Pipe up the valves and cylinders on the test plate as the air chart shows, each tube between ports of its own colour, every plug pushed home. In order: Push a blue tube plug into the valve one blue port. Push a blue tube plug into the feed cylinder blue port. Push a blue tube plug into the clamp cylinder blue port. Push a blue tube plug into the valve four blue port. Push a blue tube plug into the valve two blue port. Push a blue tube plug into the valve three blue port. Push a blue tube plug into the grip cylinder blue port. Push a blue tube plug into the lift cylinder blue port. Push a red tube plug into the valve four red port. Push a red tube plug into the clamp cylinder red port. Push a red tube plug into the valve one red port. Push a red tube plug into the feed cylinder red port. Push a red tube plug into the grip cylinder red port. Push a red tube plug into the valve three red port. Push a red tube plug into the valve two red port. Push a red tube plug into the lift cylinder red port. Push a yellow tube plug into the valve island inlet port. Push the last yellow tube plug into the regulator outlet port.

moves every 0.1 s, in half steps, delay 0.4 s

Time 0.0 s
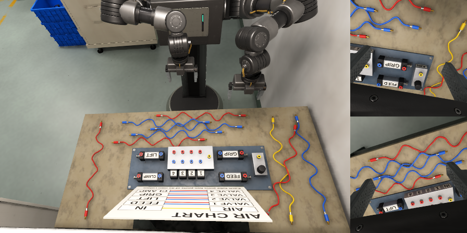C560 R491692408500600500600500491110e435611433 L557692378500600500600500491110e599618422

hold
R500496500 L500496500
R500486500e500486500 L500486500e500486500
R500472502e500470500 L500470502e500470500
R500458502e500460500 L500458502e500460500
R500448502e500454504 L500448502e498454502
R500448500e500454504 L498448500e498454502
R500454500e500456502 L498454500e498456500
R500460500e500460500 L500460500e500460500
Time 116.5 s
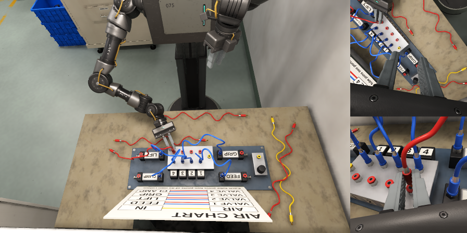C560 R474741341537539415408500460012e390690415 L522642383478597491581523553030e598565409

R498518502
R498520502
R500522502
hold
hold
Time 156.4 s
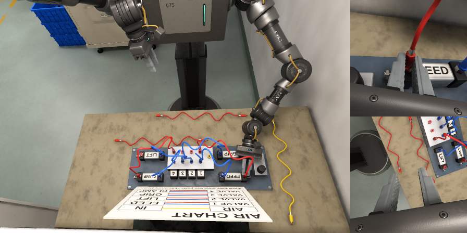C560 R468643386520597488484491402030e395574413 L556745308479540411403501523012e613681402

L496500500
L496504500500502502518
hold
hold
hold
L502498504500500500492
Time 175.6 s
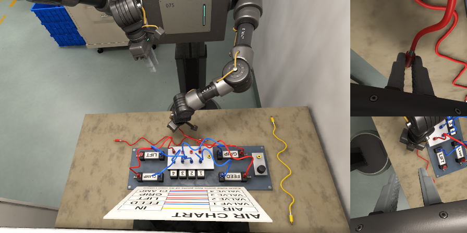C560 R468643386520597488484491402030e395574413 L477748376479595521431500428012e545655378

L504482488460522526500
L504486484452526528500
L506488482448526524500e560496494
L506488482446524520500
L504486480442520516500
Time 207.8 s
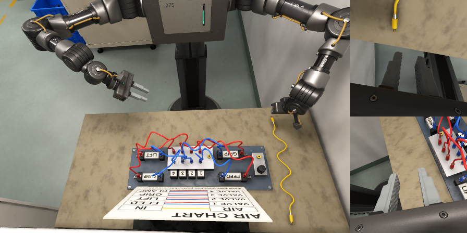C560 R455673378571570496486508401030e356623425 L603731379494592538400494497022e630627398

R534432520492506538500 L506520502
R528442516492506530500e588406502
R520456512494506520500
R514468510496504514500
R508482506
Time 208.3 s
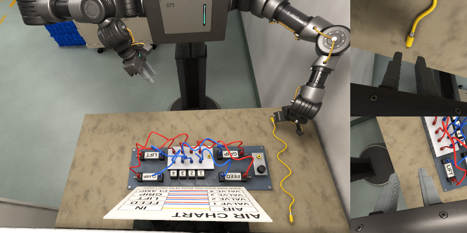C560 R465651383534594493486497401030e380590411 L610745380496591541400500492022e626639395

hold
hold
hold
hold
hold
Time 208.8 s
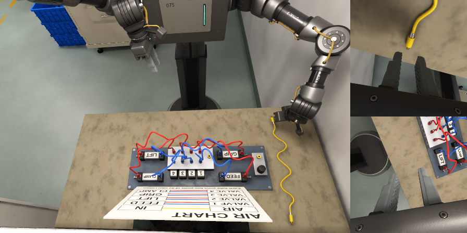C560 R470642386520597488483491402030e396574412 L610745380496591541400500492022e626640395

L500514506
L498528514e506530508
L498544520500502500500
L498552522
L498552518498502498500
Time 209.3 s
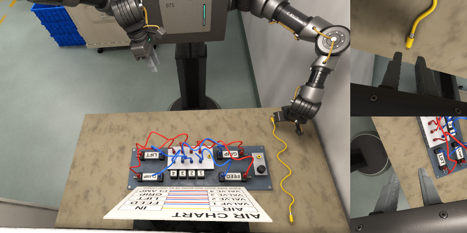C560 R470642386520597488483491402030e396574412 L610746380496591540400500492022e626640395

L498542512
L498530506
L498520504
L500510502
hold
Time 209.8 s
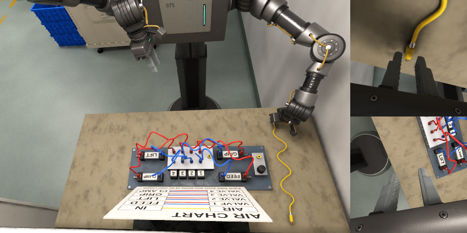C560 R470642386520597488483491402030e396574412 L609758385498591540400500493022e626648396

L500500500
L500500500500500500478
hold
hold
hold
hold
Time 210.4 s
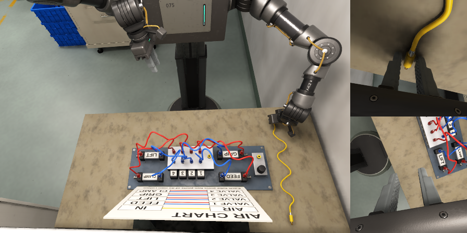C560 R470642386520597488483491402030e396574412 L609761385498592540400501493022e625652396

hold
L500498500
L498486500
L498472502
L500456502
L500448502
L500450502
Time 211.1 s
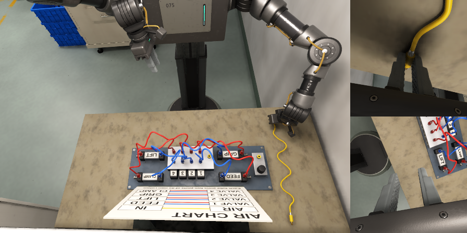C560 R470642386520597488483491402030e396574412 L609761385498592540400501493012e625652396

L502462500
L500480498
hold
hold
L500500502
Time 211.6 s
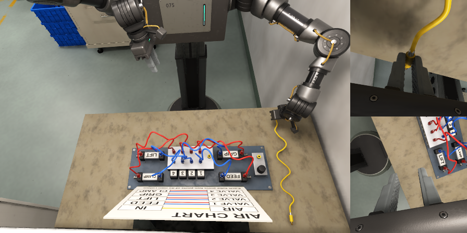C560 R470642386520597488483491402030e396574412 L609751386498592540400501493012e629644398

hold
hold
hold
hold
hold
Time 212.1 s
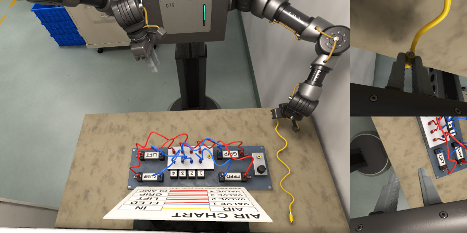C560 R470643386520597488483491402030e396574412 L609748385498592540400501493012e630643399

L500486518500502502500
L498472540500506502500
L486470560500516506500
L470474576500530512500
L458480586502540516500
L448488586504544520500
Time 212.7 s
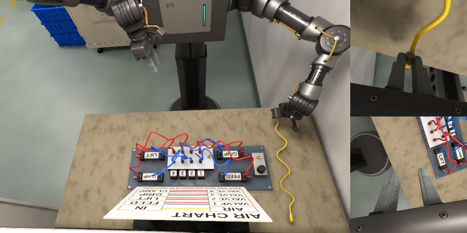C560 R469643386520597488483491402030e396574412 L609747387498592540400500494012e631642400

L438494584504542524500
L430496582504538528500
L422496580502534532500
L414496580500530536500
L404496574500522538500
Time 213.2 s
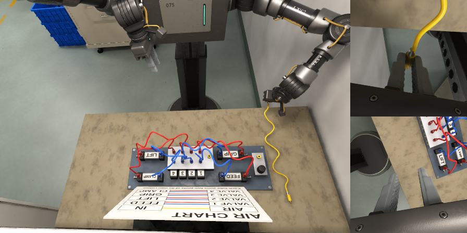C560 R470642386520597488483491402030e396574412 L600741407499591541403489522012e638640407

L394496568498518542500e496530502
L388496552494512544500e492532500
L386496536492506544500
L382494514488498544500
L382492494484494546500
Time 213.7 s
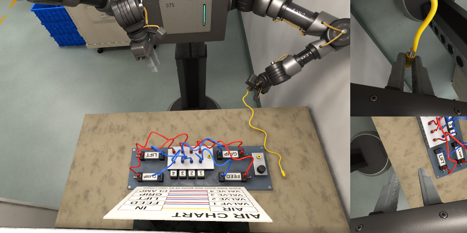C560 R470642386520597488483491402030e396574412 L579740428485589543421463549012e639645409

L390492468478488546500
L402494446474482544500e506538524
L414494430470478540500
L422494420466474536500
L434496412462468530500
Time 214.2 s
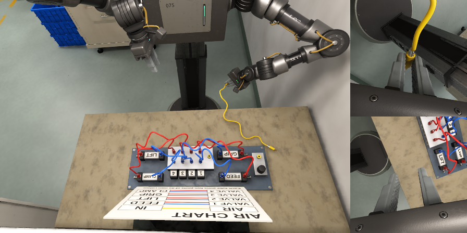C560 R470642386520597488483491402030e396574412 L548739435454581536443442557012e637656409

L446500406460464524500
L462500398460464516500
L474500390458462508500e482552520
L484500390460460502500e476554516
L494500392460458496500e470562518
